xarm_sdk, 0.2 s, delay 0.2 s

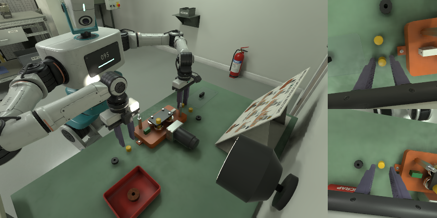R 365 -193 64, 0 0 -100, 29 96 0, 38. L 458 173 16, 0 0 -100, -29 -96 0, 38. Base. Camera 691 -508 575, -35 69 -64, 89 45 -1
right.set_servo_cartesian([364.6, -192.6, 63.6, 179.8, 0.0, 163.2])
right.set_gripper_position(252)
left.set_servo_cartesian([458.5, 173.4, 16.1, -179.9, -0.2, -16.7])
left.set_gripper_position(254)
base.move(0.0, 0.0, 0.0)

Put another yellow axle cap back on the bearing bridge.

right.set_servo_cartesian([364.4, -192.7, 39.5, 179.8, 0.1, 163.2])
